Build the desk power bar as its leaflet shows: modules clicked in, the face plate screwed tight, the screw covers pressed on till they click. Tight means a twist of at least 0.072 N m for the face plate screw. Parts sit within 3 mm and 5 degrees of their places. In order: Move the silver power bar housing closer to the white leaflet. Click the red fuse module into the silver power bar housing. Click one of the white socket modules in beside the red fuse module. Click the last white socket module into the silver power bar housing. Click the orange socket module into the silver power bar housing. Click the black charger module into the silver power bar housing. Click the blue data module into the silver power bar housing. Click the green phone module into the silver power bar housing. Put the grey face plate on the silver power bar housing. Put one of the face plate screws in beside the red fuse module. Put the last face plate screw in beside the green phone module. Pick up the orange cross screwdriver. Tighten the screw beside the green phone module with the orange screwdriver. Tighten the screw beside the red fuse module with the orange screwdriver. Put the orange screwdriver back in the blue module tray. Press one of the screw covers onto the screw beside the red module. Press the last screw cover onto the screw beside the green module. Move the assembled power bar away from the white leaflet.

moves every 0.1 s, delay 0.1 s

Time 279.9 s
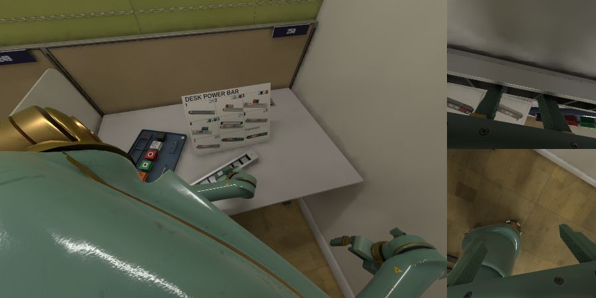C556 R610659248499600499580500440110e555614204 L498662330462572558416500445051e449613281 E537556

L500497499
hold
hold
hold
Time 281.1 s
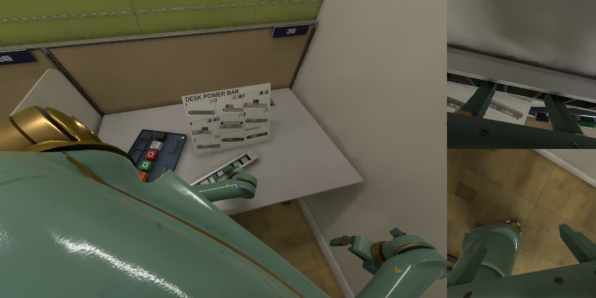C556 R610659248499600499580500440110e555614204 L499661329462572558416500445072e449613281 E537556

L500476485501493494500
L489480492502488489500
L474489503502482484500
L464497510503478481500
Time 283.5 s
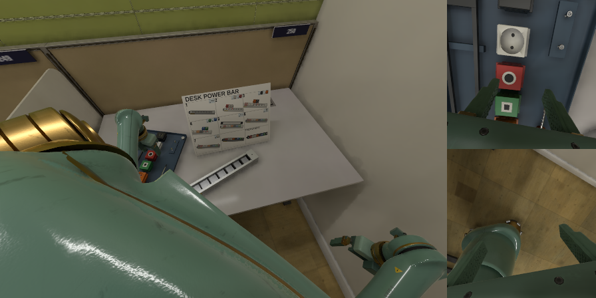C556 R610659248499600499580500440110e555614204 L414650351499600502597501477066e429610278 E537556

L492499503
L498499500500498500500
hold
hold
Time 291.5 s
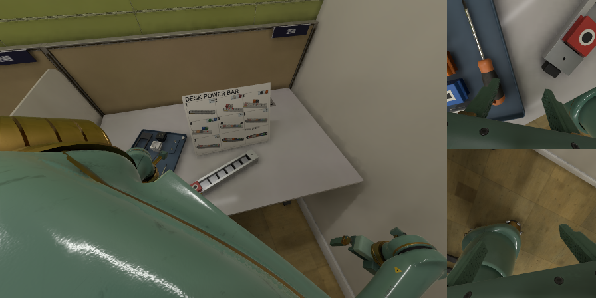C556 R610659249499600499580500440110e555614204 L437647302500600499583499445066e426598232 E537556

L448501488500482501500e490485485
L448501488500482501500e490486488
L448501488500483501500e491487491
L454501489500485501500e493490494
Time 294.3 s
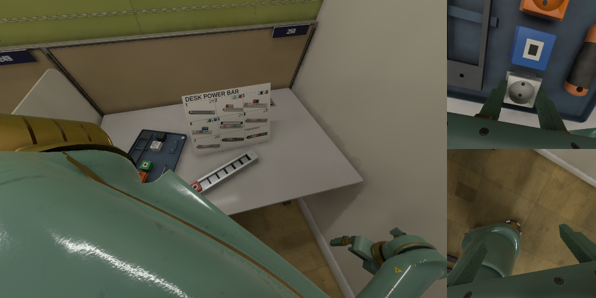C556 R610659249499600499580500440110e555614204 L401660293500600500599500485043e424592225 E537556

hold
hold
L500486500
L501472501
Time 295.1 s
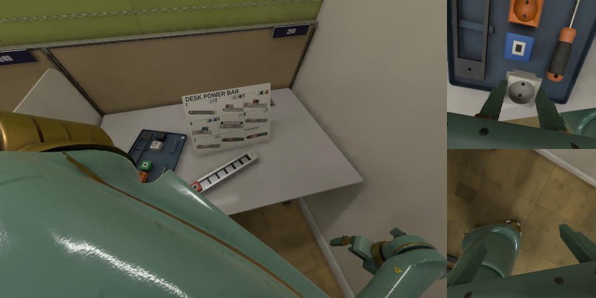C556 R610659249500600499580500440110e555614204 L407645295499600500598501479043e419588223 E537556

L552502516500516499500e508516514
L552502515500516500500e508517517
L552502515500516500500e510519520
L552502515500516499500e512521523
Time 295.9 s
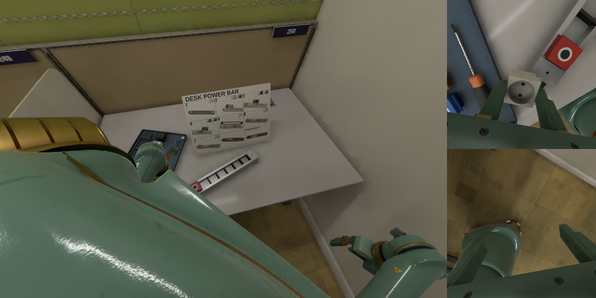C556 R610659248499600499580500440110e555613204 L452646308500600500577501436043e429603238 E537556

L552502515500515500500
L550502514500515500500
L542501511500513499500
L531500508500510499500
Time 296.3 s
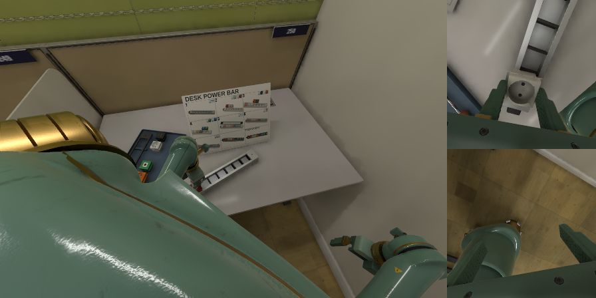C556 R610659248500600499580500440110e555614204 L474647314499600500560501420043e440610250 E537556

L517500505
hold
hold
L499499500500501500500
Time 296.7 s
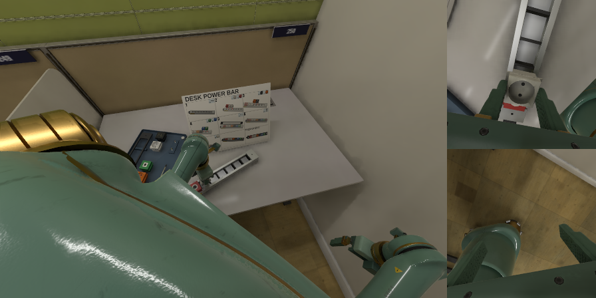C556 R610659248499600499580500440110e555614204 L480647316500600500555501417043e446612255 E537556

hold
L500500500500500500500
hold
hold
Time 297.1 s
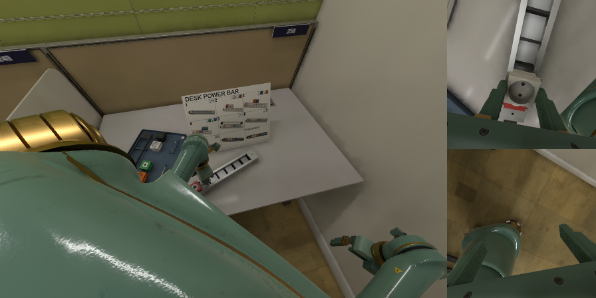C556 R610659248499600499580500440110e555614204 L480647316500600500555500416043e446612255 E537556

hold
hold
hold
L499499499
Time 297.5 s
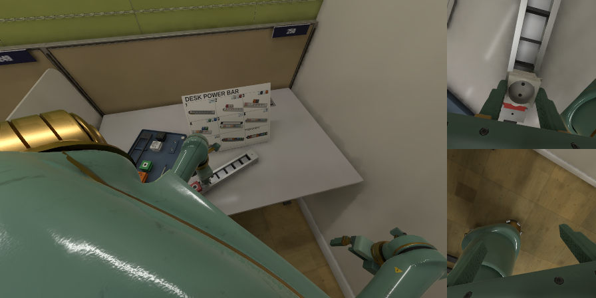C556 R610659248499600499580500440110e555614204 L480647316500600500555500416043e445612255 E537556

hold
hold
hold
L500508500
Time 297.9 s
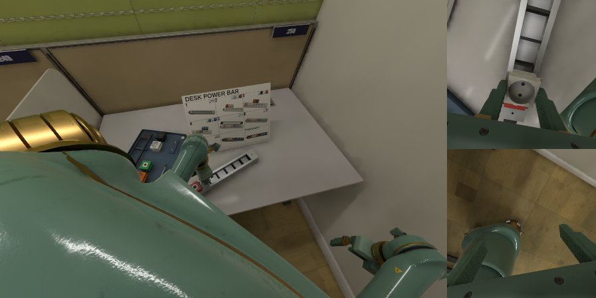C556 R610659248499600499580500440110e555614204 L480647316500600500555500416043e445612255 E537556

L500516500500499500500
L500517500
L500514499
L500512499
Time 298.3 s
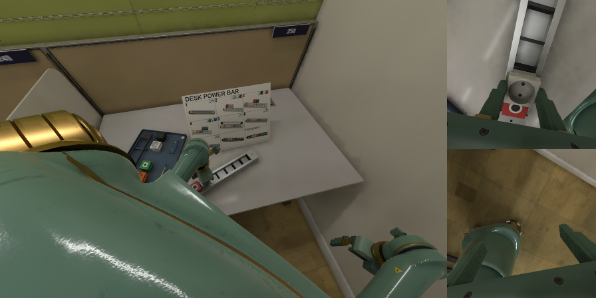C556 R610659248499600499580500440110e555614204 L480653316499600500555500417043e441612256 E537556

L500513500
L500513500
L500512500
L500508500
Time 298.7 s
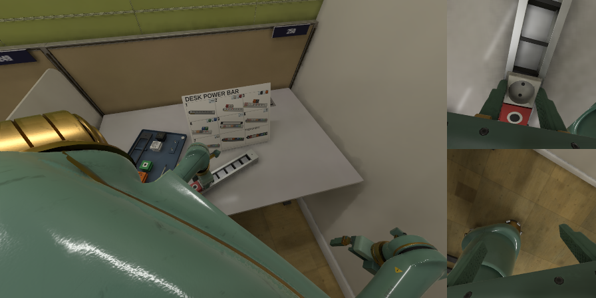C556 R610659249499600499580500440110e555614204 L480659316499600500555501417043e437611258 E537556

hold
hold
L500500501
hold
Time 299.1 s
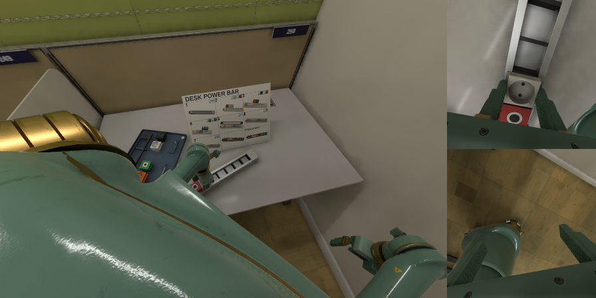C556 R610659249499600500580500440110e555614204 L480659316499600500555501417043e437611258 E537556

hold
hold
L500500500
hold
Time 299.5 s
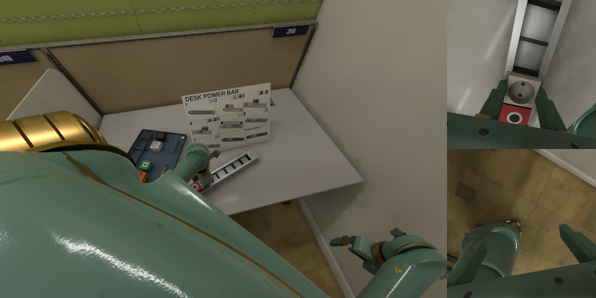C556 R610659249499600500580500440110e555614204 L480659316499600500555501417043e437611258 E537556

hold
hold
L500500500500500500515
hold
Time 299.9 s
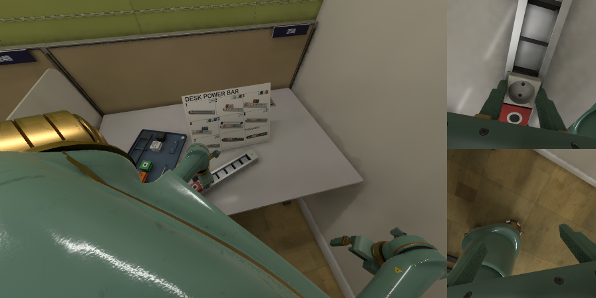C556 R610659249499600499580500440110e555614204 L480659316499600500555501417043e437611258 E537556

hold
hold
hold
L500493500
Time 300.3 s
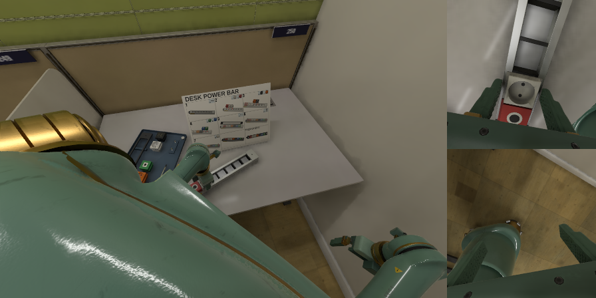C556 R610659248499600499580500440110e555614204 L480659316499600500555501417058e437611258 E537556

L500483500500500500508
L494475505500498500500
L483471513500494500500
L472478521500490500500
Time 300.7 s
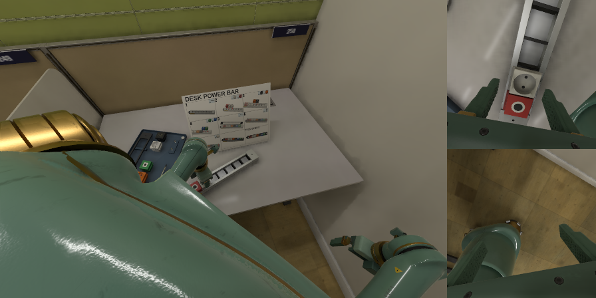C556 R610659249499600499580500440110e555614204 L478651318500600501557501418066e440612257 E537556

L462492528500487500500
L457500533500485500500
L456502534500484500500
L456501533500484501500
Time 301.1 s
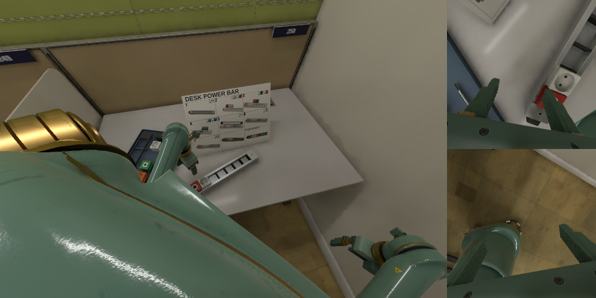C556 R610659248499600499580500440110e555614204 L462647330501600500572500431066e443613261 E537556

L456501533500485501500
L456501533500485500500
L456501534500485500500
L456501534501484501500
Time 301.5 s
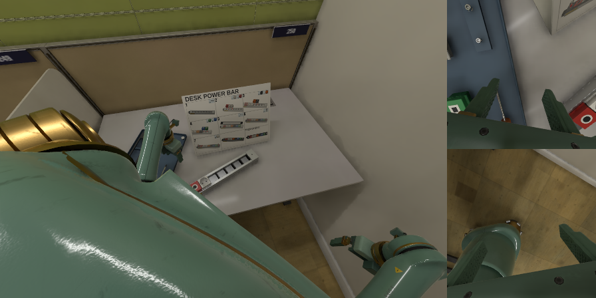C556 R610659248499600500580500440110e555614204 L442648344501600499586499450066e438612273 E537556

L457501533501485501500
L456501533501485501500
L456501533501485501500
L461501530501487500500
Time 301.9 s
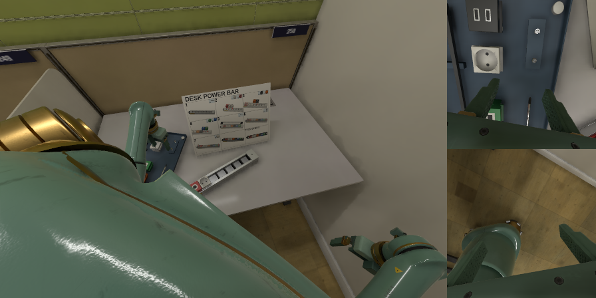C556 R610659248499600499580500440110e555614204 L423648359501600499596499471066e430609286 E537556

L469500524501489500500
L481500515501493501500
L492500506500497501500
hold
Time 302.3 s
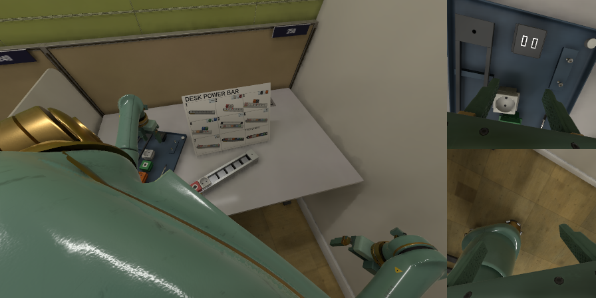C556 R610659248499600499580500440110e555614204 L412649367501600500599499484066e425604296 E537556

hold
L499500498
L496499492501499501500
L492499484
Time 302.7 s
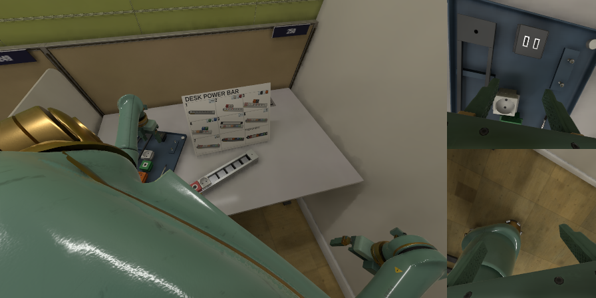C556 R610659248499600499580500440110e555614204 L412649367501600500599499485066e425604296 E537556

L488499475500498500500
L486498471500497500500
L488498475500497501500e500506478
L491499481500498501500e501504485
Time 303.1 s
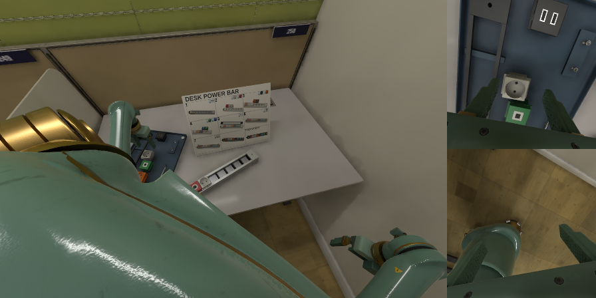C556 R610659248499600499580500440110e555614204 L407648356500600501599500488066e423606287 E537556

L495500490
hold
hold
hold
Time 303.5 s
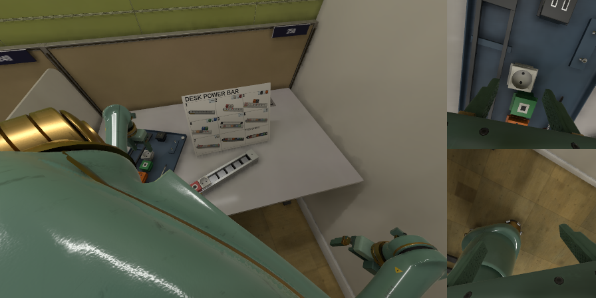C556 R610659248499600499580500440110e555614204 L405648352499600501599501489066e423607283 E537556

L500509500
L500518500
L500519500499500499500
L501516501
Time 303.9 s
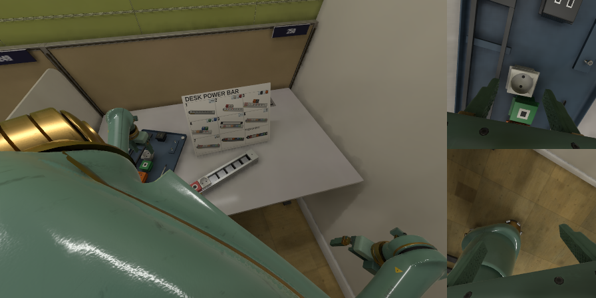C556 R610659248499600499580500440110e555614204 L405653353500600500599500489066e423607282 E537556

L501514500
L500511499
L500507499
hold
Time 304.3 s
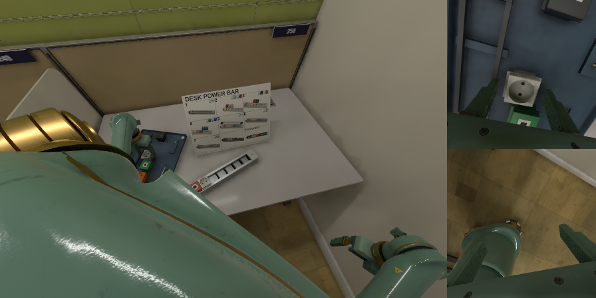C556 R610659248499600499580500440110e555614204 L405659353500600500599500489066e423607282 E537556

L500500500
L500499500500500500460
L500499500500500500460
L500499500500500500460
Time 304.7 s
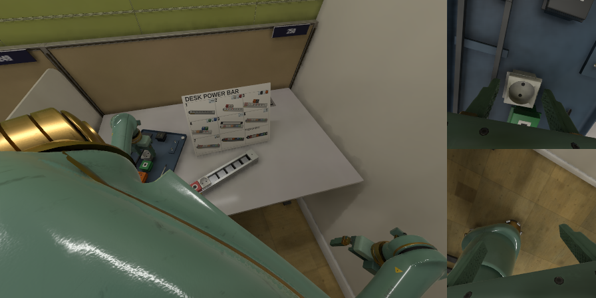C556 R610659248499600499580500440110e555614204 L405659353500600500599500489048e423607282 E537556

L500500500500500500490
L500500500500500500490
L500499500500500500490
hold
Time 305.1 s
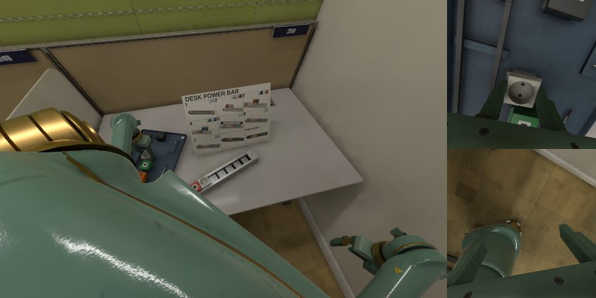C556 R610659248499600499580500440110e555614204 L405659353500600500599500489043e423607282 E537556

hold
hold
hold
hold
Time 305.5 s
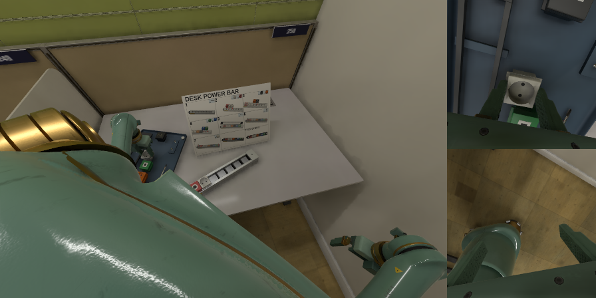C556 R610659248499600499580500440110e555614204 L405659353500600500599500489043e423607282 E537556

L500487500
L501474499
L509466497500503500500
L520466493500506500500
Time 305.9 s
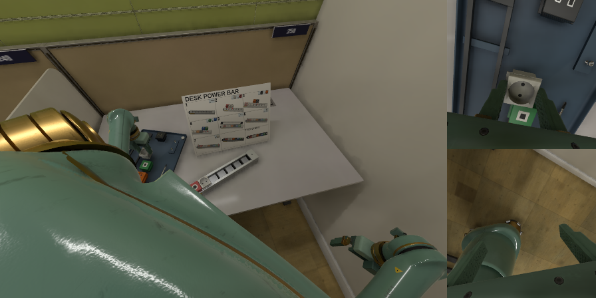C556 R610659248500600499580500440110e555614204 L406652352500600500599500489043e423607282 E537556

L533479488500510500500e517508492
L544494484499513500500
L549501482499514499500
L549502481499515499500
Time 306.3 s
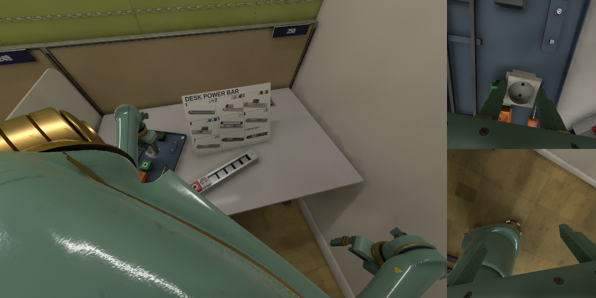C556 R610658248499600499580500440110e555614204 L421644347499600500596501473043e429610278 E537556

L549502482499515499500
L550502482500515499500e520505484
L550502482500515499500e521504484
L549502481500515500500
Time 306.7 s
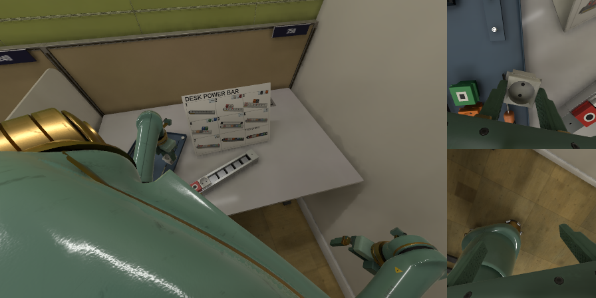C556 R610658248500600499580500440110e555614204 L442645340500600501588500453043e437612271 E537556

L549502482499515500500
L549502482499515499500
L549502483500514499500
L549502482500514499500
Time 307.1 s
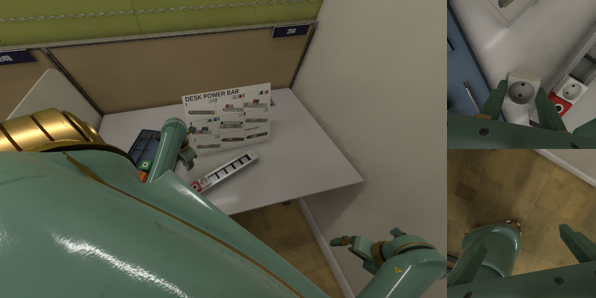C556 R610659248499600499580500440110e555614204 L464647332499600500575501434043e444613265 E537556

L549501482500514499500
L546501483500514500500
L538501485500512500500
L528501489500509499500
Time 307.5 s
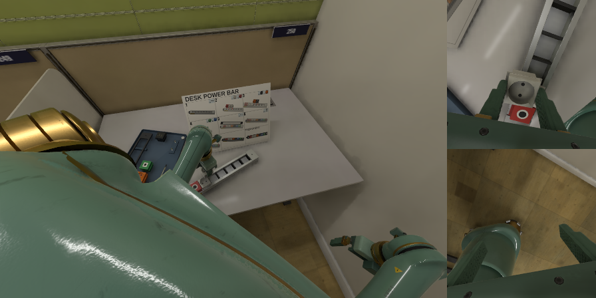C556 R610659248499600499580500440110e555614204 L484647324499600501560501420043e451614263 E537556

L516500495500505499500
hold
hold
L499500499
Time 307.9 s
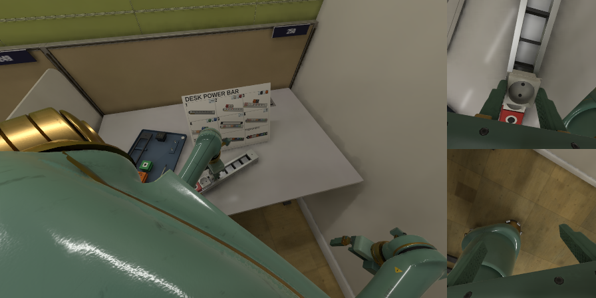C556 R610659248499600499580500440110e555614204 L490648323500600501555501416043e453614263 E537556

L499501499
L499507499
L498513500
L498515500
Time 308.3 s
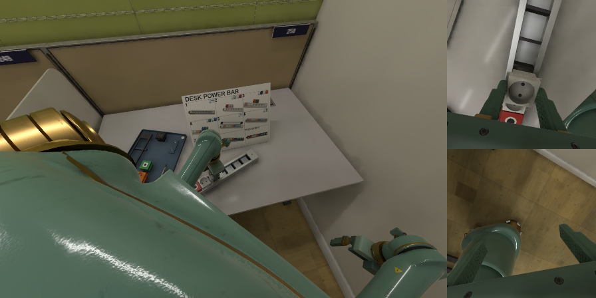C556 R610659249499600499580500440110e555614204 L490650322499600501555501416043e451614263 E537556

L499513500
L500512499
L499512499
L500513500
